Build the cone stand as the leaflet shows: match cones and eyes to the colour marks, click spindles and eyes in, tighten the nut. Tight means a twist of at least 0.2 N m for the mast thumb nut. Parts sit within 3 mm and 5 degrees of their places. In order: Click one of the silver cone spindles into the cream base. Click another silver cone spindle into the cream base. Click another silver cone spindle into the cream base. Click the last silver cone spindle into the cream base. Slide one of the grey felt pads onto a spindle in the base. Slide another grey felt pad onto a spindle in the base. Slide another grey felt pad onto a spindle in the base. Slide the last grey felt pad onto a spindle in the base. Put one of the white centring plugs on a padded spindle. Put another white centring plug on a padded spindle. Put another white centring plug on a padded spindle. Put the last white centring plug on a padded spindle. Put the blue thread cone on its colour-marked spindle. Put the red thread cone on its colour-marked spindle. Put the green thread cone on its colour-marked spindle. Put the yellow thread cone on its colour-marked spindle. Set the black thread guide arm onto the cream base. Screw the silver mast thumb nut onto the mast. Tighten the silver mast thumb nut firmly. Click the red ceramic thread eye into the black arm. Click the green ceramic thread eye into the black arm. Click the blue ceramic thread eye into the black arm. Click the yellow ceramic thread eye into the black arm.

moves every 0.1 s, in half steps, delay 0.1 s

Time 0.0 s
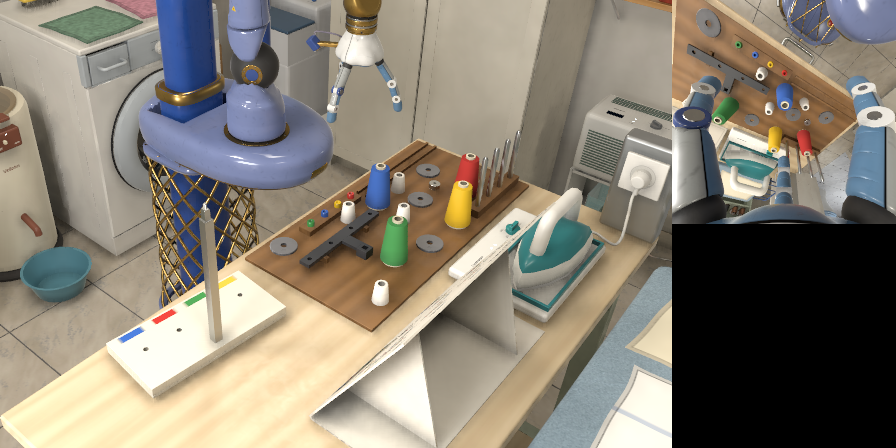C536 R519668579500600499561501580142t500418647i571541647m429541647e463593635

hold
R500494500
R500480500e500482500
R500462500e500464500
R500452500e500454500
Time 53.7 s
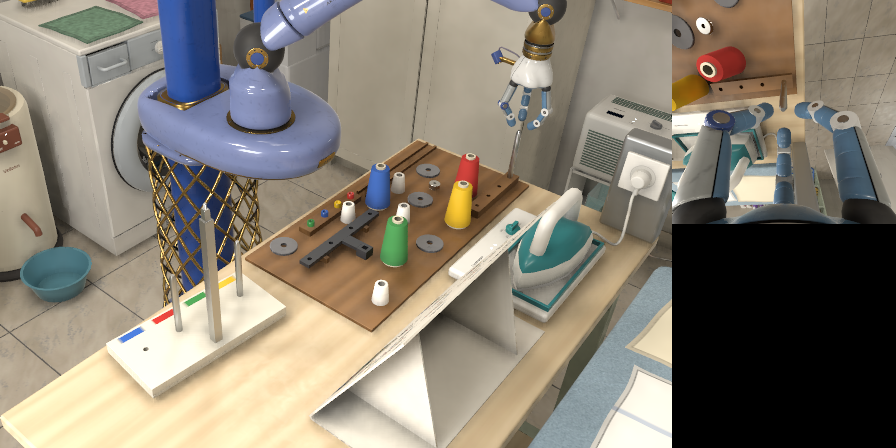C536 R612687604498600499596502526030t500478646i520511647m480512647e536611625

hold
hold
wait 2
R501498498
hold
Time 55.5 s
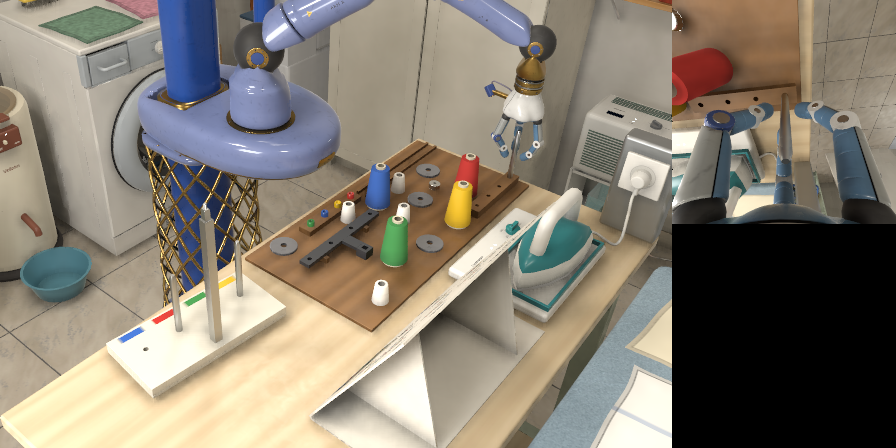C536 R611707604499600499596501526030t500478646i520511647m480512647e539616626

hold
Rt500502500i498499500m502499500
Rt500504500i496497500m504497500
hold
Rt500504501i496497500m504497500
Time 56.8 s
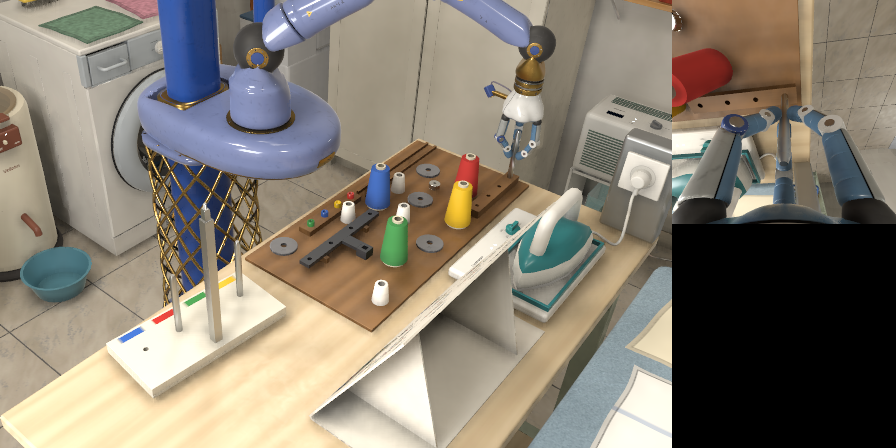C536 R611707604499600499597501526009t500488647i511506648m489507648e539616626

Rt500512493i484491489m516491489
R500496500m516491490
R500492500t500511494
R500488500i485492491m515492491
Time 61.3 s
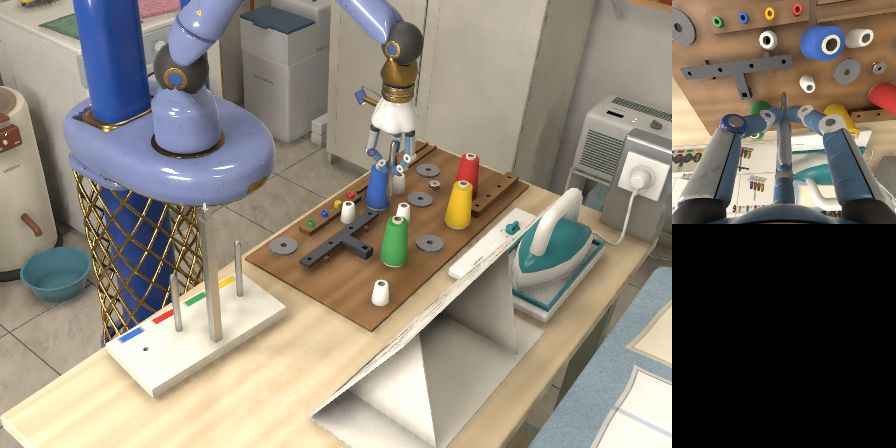C536 R537689555499600499596501526006t500490646i510506646m490506646e476590592

hold
hold
R479480487
R456466476
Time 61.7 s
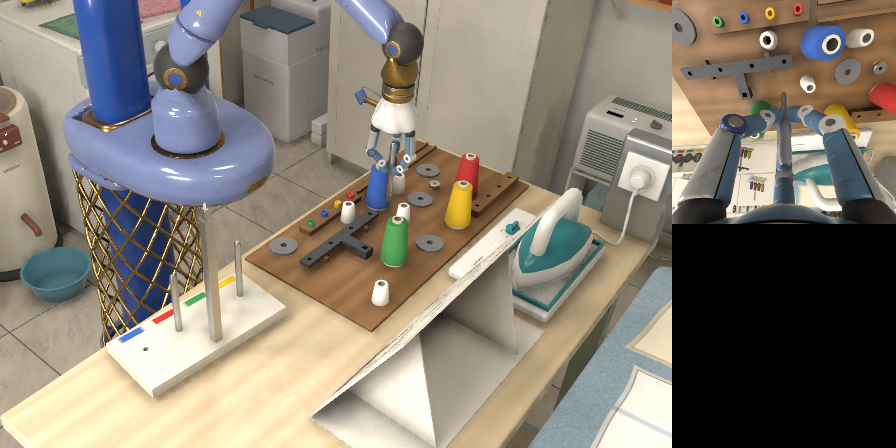C536 R537689555499600499596501526006t500490646i510506646m490506646e476591592

R426474458
R407496446
R402506442
R404504443t500510495i484493491m516493491
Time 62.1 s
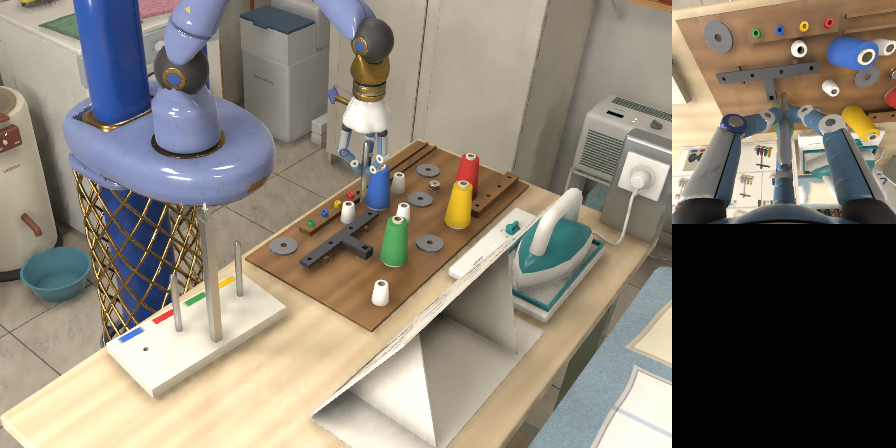C536 R521685546499600499596501526006t500490646i510506646m490506646e466586590

R404502445
R405502445
R403500446
R401500446
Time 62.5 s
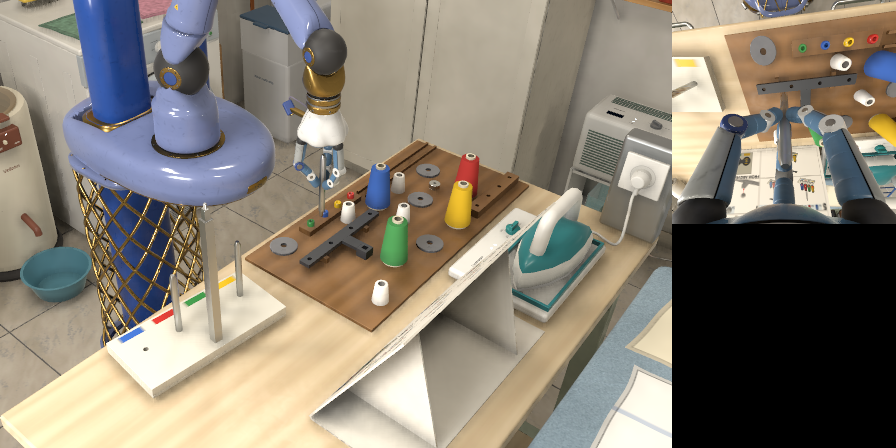C536 R501686534500600499596501526006t500490646i510506646m490506646e457582587

R403502446
R407502446
R405502445
R404502445
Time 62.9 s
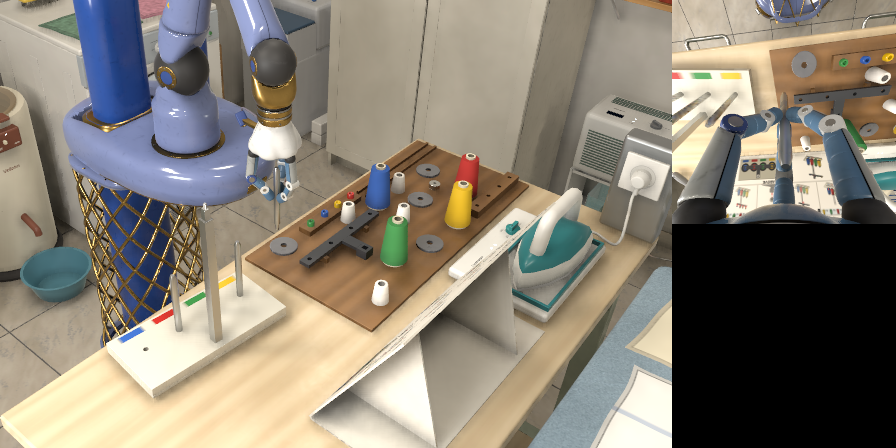C536 R481686523500600499596500526006t500490646i510506646m490506646e451581584

R402502442
R405500441e504506474
R405500441
R408504440
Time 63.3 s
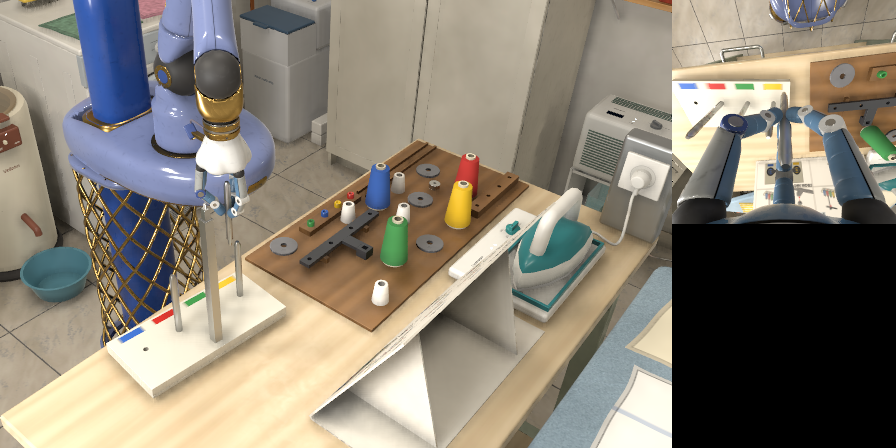C536 R460687511500600500596500526006t500490646i510506646m490506646e449582579

R410506434
R415506428
R428504420
R441504410
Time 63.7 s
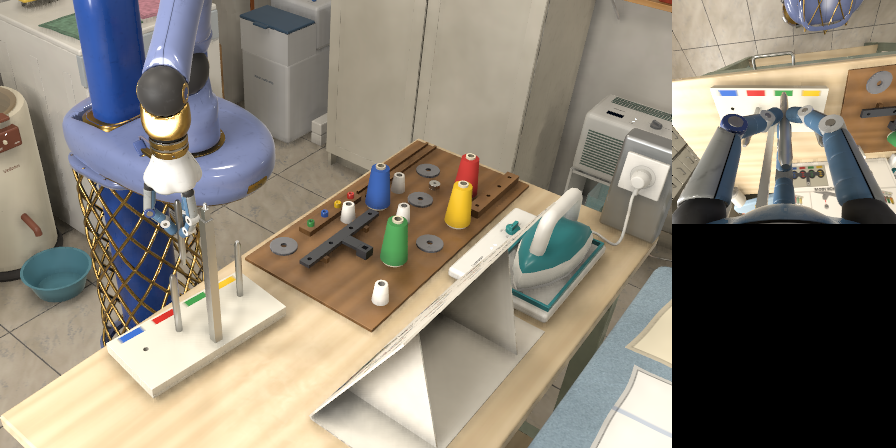C536 R442688497499600500596501526006t500490646i510506646m490506646e450585568

R460504400
R479508395
R491516391e509568413
R498526396
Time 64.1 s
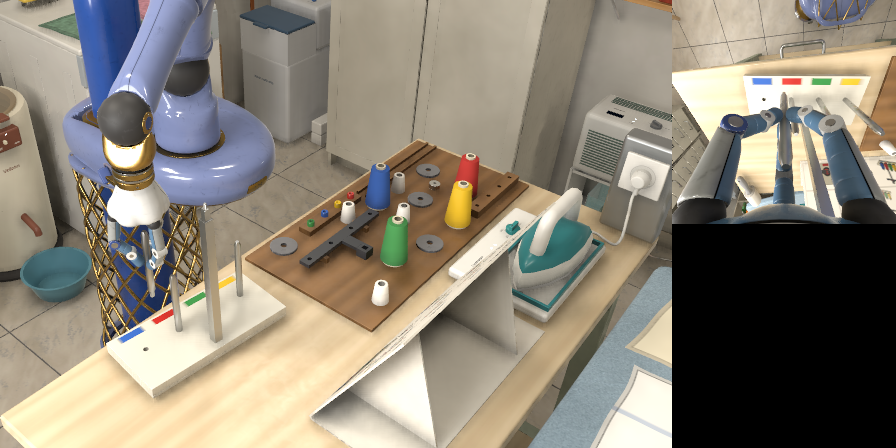C536 R434689476499600500596501526006t500490646i510506646m490506646e451595551

R500544423
R499558454
R500546483
R503526497
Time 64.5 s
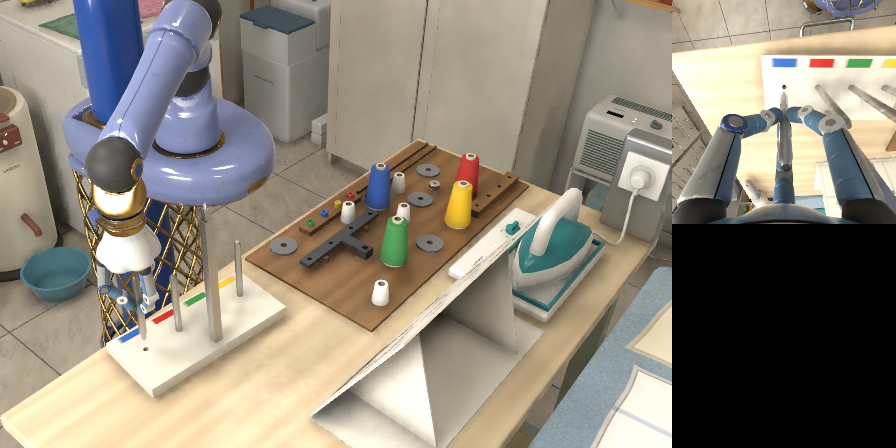C536 R433699462499600500596501526006t500490646i510506646m490506646e451609536

R504510501
Ri483493490m517493490
hold
hold
hold
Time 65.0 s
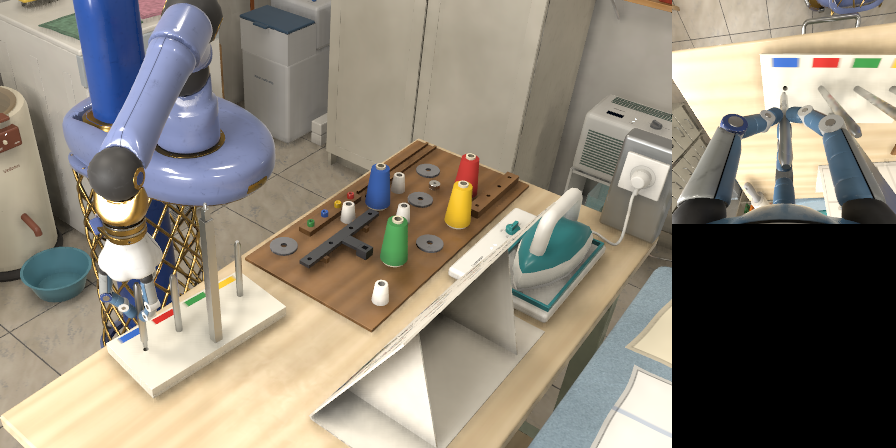C536 R434701462499600499596501526006t500490646i510506646m490506646e451610535

R499502504
R496506509
R499508508
R501510503
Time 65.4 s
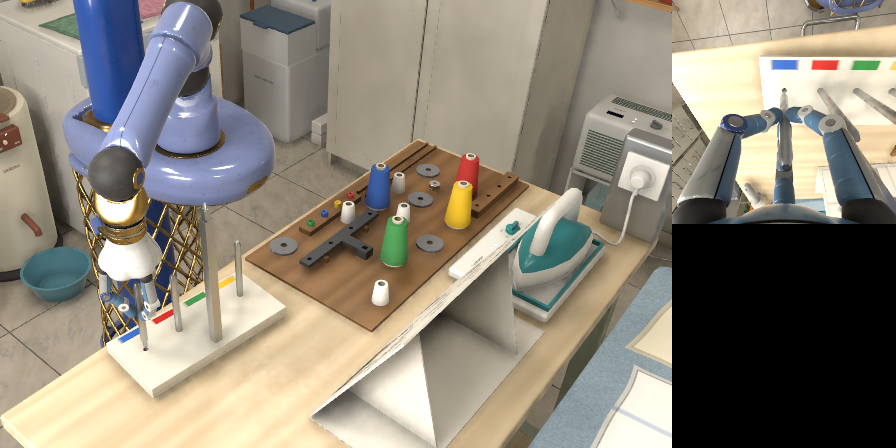C536 R433702463499600499596501526006t500490646i510506646m490506646e451609536

R503510499
R502508501
R499506502
R499504502
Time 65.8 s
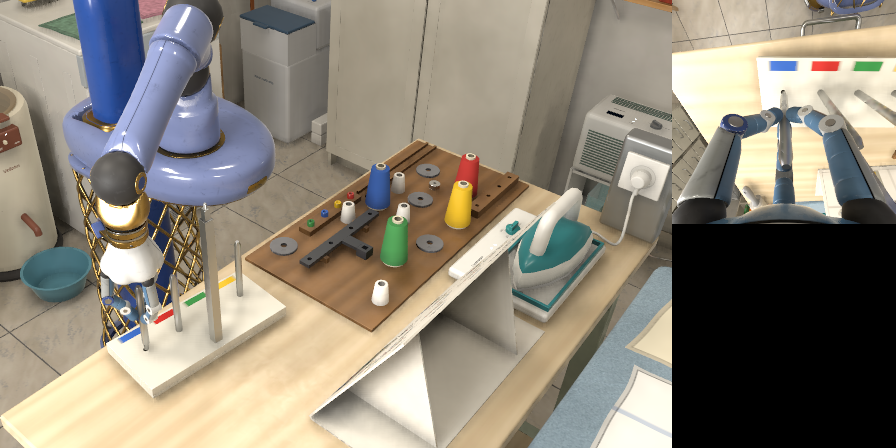C536 R434704463499600499596501526006t500490646i510506646m490506646e451610535

R500506500
hold
R500502500
hold
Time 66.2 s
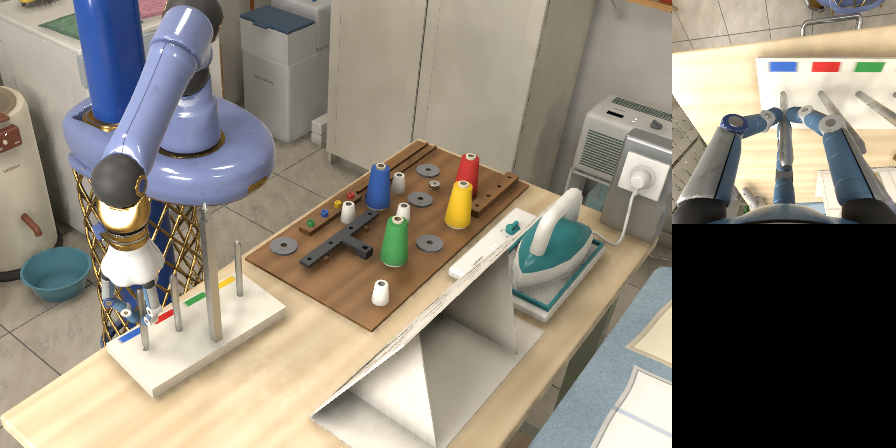C536 R433705463499600499596501526006t500490646i510506646m490507646e451610535

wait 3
R499500502
hold
hold
Rt500509496i483494490
hold
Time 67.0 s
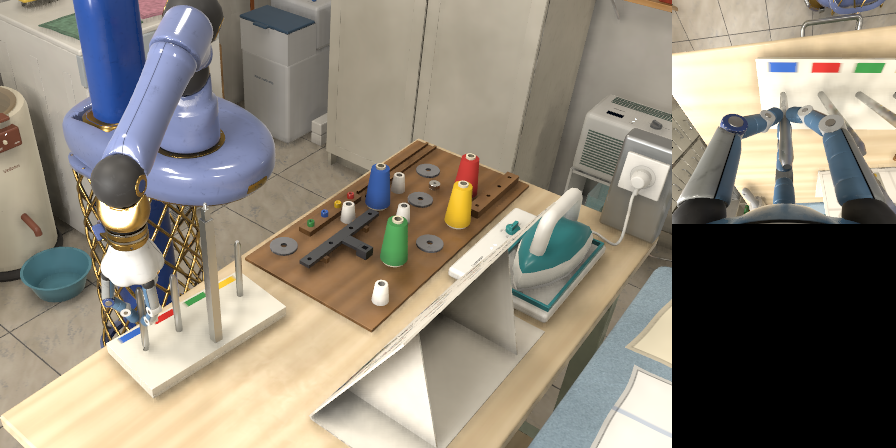C536 R433705464499600499596501526006t500490646i510506646m490507646e451610535

R500500500
R500506500
R498510499
R497512501
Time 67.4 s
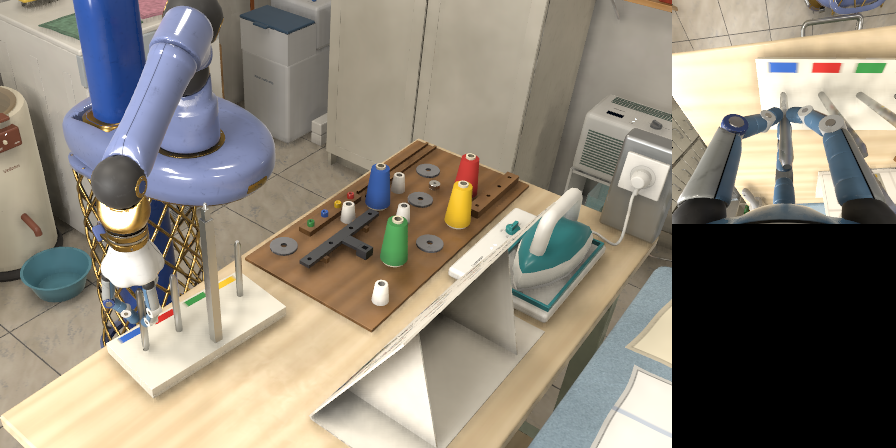C536 R433706463499600499596501526006t500490646i510506646m490507646e451610535

R497512501
R500512500
R500512500
R500512500
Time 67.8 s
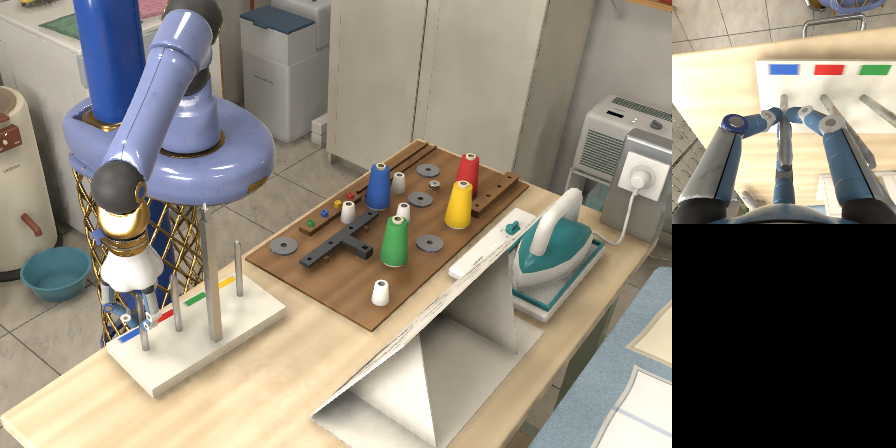C536 R433708463499600499596501526006t500490646i509506646m490506646e451611534

R502508501
R502502501
R500496500
R500494500
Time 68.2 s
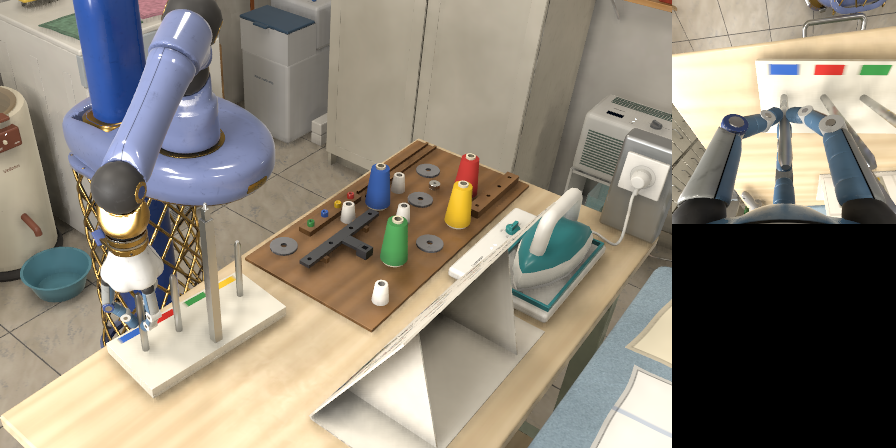C536 R433708463499600499596501526006t500490646i509506646m490506646e451611534

hold
R502496501
hold
Rt500507497i487495493m513495493
Rt500502499i495498498m505498498
Rt500499500i501500500m499500500
Rt500499500i501501500m499501500
Rt500499499i501501499m499501499
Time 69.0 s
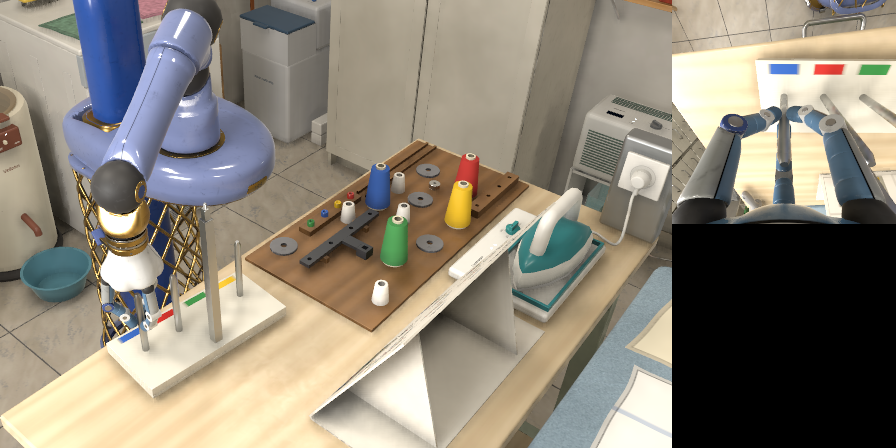C536 R433707463499600499596501526010t500488647i511506647m488507647e451611534

Rt500498499i502502499m498502499
Rt500494499i505503500m495503500
Rt500489499i508505500m492505500
Rt500491500m494503500
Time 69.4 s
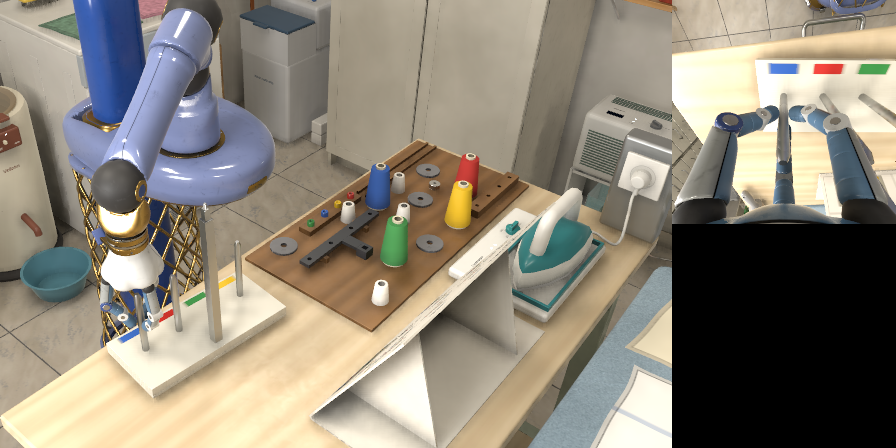C536 R433707463499600499596501526014t500485646i513508646m487508646e451611535

Rt500495500m496502500
Rt500499501
hold
hold
R498466499
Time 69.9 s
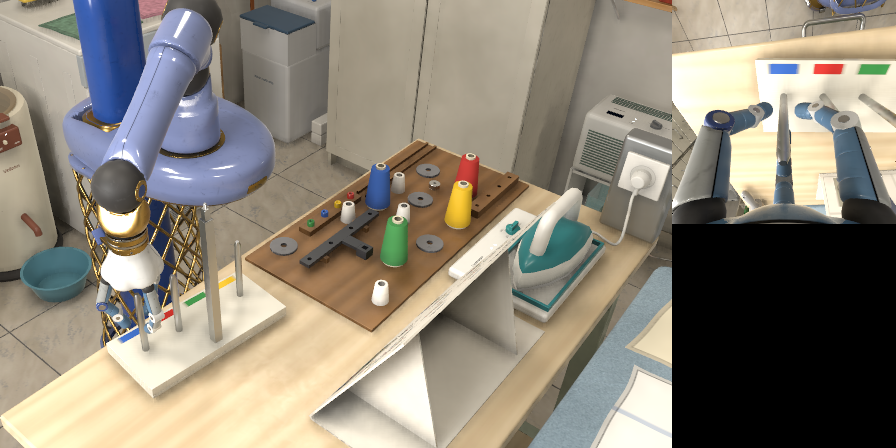C536 R433707463499600499596501526030t500477647i519512646m481511646e451611535

R498432499e502480518
R500406504
R508402512
R520412531
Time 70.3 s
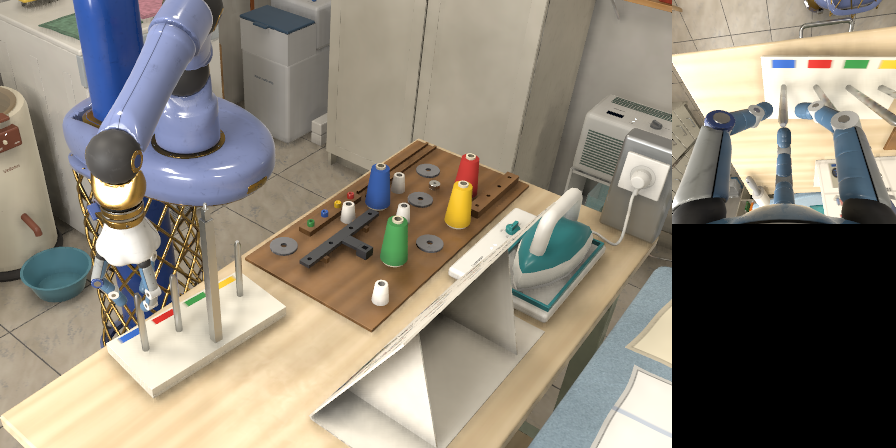C536 R433693464499600499597501526030t500477647i519512646m481511646e451607538

R532436549
R533488547
R524530533
R513534516
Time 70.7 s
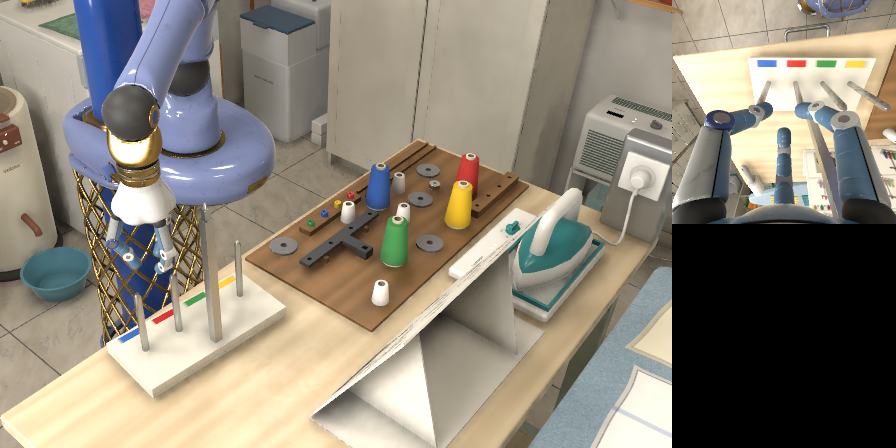C536 R439684473499600499597501526030t500477647i519512646m481511646e452598548

hold
hold
hold
Ri501500501m499500501
Rt500492503i508504503m492504503
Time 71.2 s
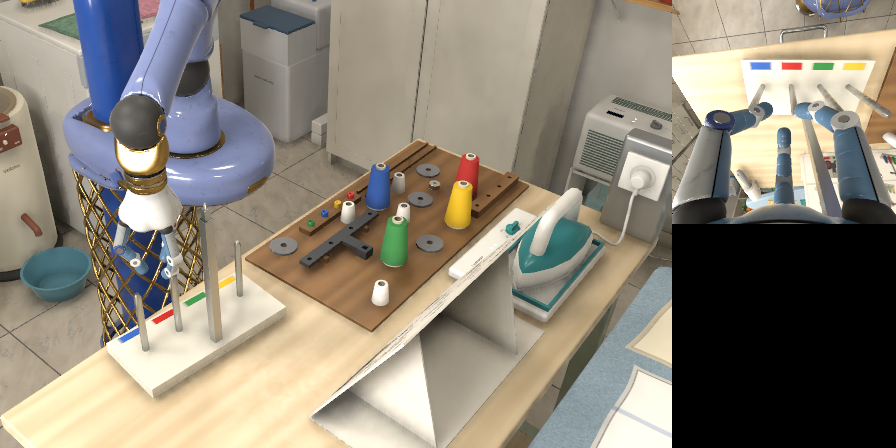C536 R440688474499600499596501526030t500477647i519512646m481511646e453598548

Rt500476505i524513506m476514506
Rt500457503i538522503m462522503
Rt500453498i541524498m459524498
Rt500464495i532519494m468519494
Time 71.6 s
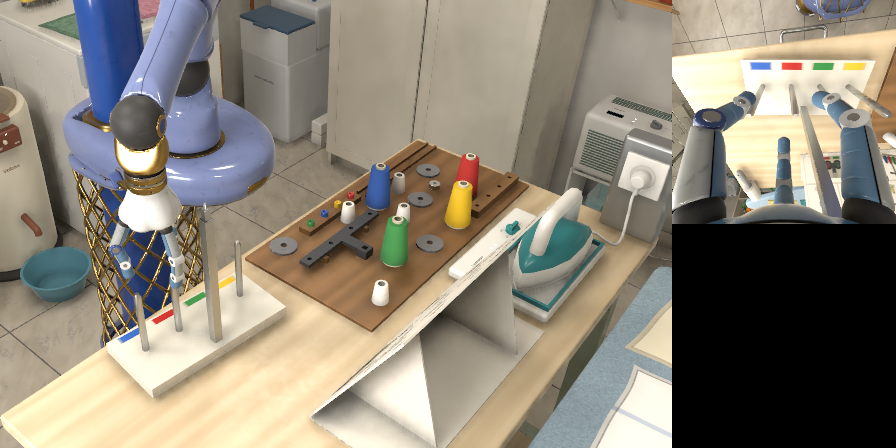C536 R440688474499600499596501526091t500446652i546527652m454527652e453598548

Rm482511495
Rt500492497
Rt500497499
Ri501500500
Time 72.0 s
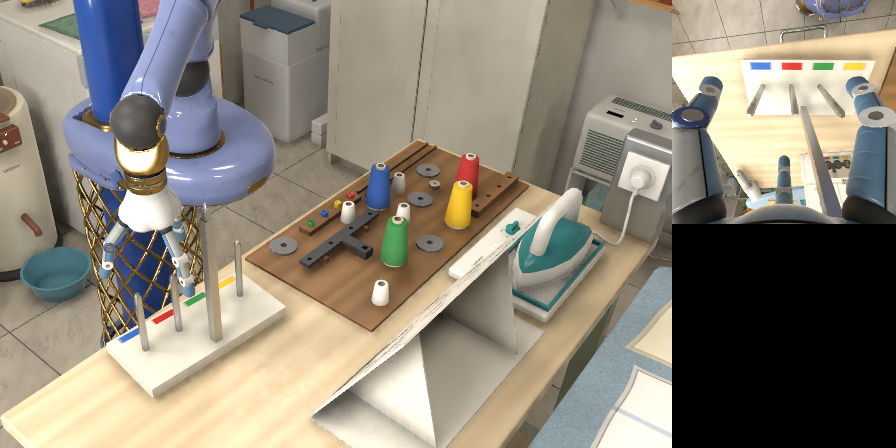C536 R440688474499600499596501526142t500419647i570541646m430541647e453598548

hold
R500500504500502500500t500506500i497498500m502499500
R502500527500514500500t500512500i492495500m507496500
R506498550500528500500t500512500i490494500m510494500
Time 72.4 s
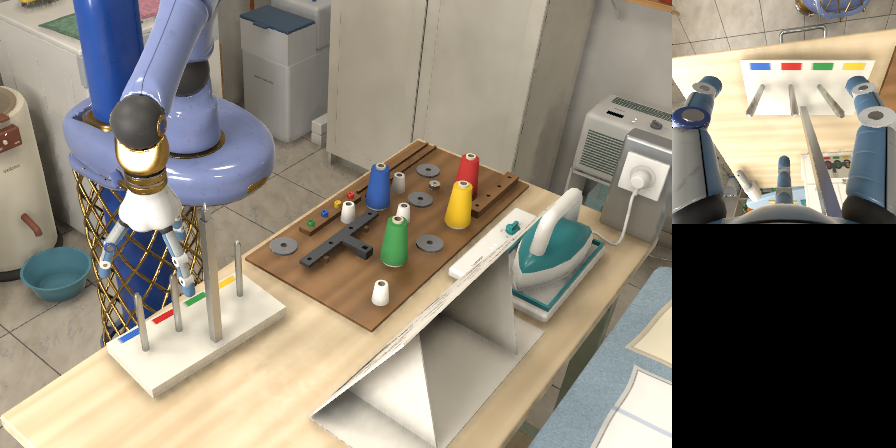C536 R440688475499600499597501525142t500421647i569540647m431540647e453598549

R511498565500534500500t500510500i490494500m509494500
R512498567500536500500t500507500i490494500m509495499e512470552
R512498567502536501500t500505500i490494500m509495500
R511498569502536501500t500504500i490494500m509495500
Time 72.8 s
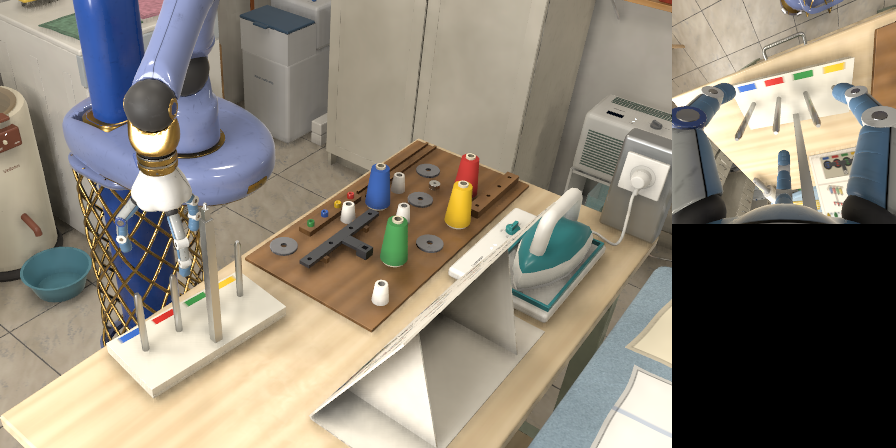C536 R443687488499600499600501500116t500434647i557532647m443533647e454591559

R511500569502536501500t500505500i490494500m510494500
R512500567502536501500t500507500i490494500m509494500
R514500568503536499500t500508500i490494500m510494500
R512502567503536499500t500508500i490494497m510494499
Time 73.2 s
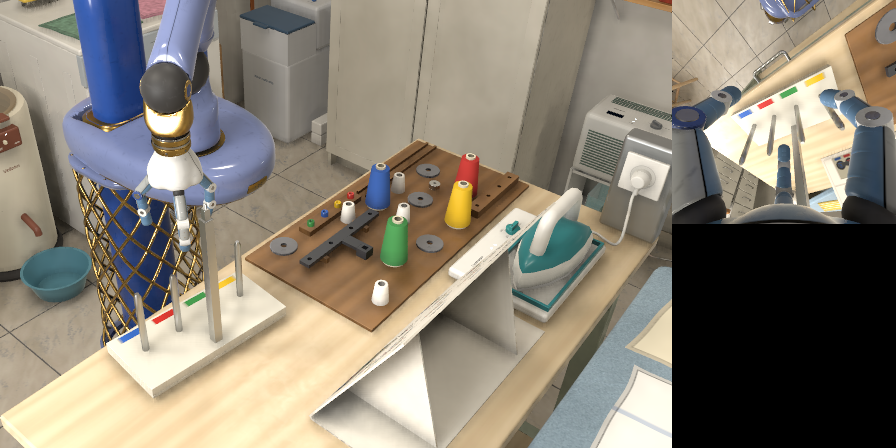C536 R446687502499600499597501474094t500441647i545526647m454527647e453585570

R516502562502536501500t500508500i490494493m510494496
R520504559502536501500t500508500i496498498m509495493
R521506556502536501500t500508500i496498496m505497496
R522510552500534500500t500510495m503499496
